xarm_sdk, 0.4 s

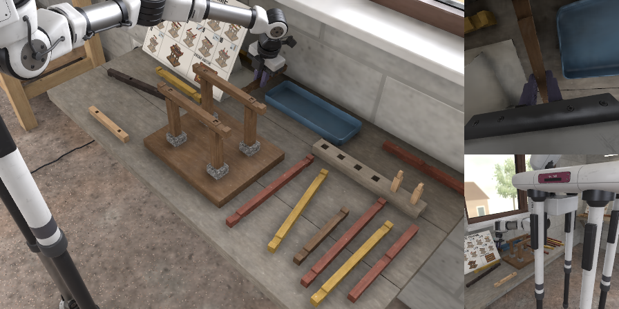R 894 -49 54, 0 21 -98, 0 -98 -21, 17. Base. Camera 15 -839 925, 48 51 -72, 72 -70 -1
arm.set_servo_cartesian([893.6, -49.3, 53.6, -168.1, -0.2, 0.1])
arm.set_gripper_position(132)
base.move(0.0, 0.0, 0.0)

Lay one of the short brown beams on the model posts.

arm.set_servo_cartesian([892.8, -54.5, 76.4, -168.1, -0.2, 0.0])
arm.set_gripper_position(0)
